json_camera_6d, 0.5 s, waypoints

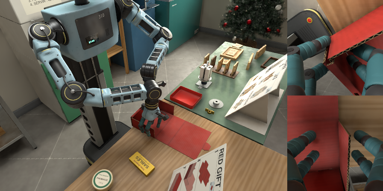R 33 157 916, -1 82 58, -64 44 -63, 57, tips 19 -36 131, 19 36 131, -19 36 131, -19 -36 131. L 41 46 1067, 6 76 64, 35 59 -73, 9, tips 18 12 126, 19 -14 127, -19 0 127, -19 27 130. Base. Camera 1578, -6 -76 -65
{"right": {"position": [0.033, 0.157, 0.916], "rotation": [0.771, 0.374, -0.515, -0.637, 0.442, -0.632], "gripper": 0.057, "thumb": [0.019, -0.036, 0.131], "index": [0.019, 0.036, 0.131], "middle": [-0.019, 0.036, 0.131], "ring": [-0.019, -0.036, 0.131]}, "left": {"position": [0.041, 0.046, 1.067], "rotation": [0.936, -0.270, 0.227, 0.347, 0.589, -0.730], "gripper": 0.009, "thumb": [0.018, 0.012, 0.126], "index": [0.019, -0.014, 0.127], "middle": [-0.019, 0.000, 0.127], "ring": [-0.019, 0.027, 0.130]}, "base": [0.000, 0.000, 0.000]}

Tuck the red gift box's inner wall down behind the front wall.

{"right": {"position": [0.002, 0.108, 0.889], "rotation": [0.798, 0.348, -0.492, -0.553, 0.747, -0.369], "gripper": 0.038, "thumb": [0.019, -0.026, 0.130], "index": [0.019, 0.021, 0.129], "middle": [-0.019, 0.021, 0.129], "ring": [-0.019, -0.021, 0.129]}, "left": {"position": [0.068, 0.059, 1.049], "rotation": [0.935, -0.270, 0.230, 0.349, 0.590, -0.728], "gripper": 0.022, "thumb": [0.018, 0.015, 0.128], "index": [0.019, -0.022, 0.130], "middle": [-0.019, 0.008, 0.122], "ring": [-0.019, 0.027, 0.131]}, "base": [0.000, 0.000, 0.000]}
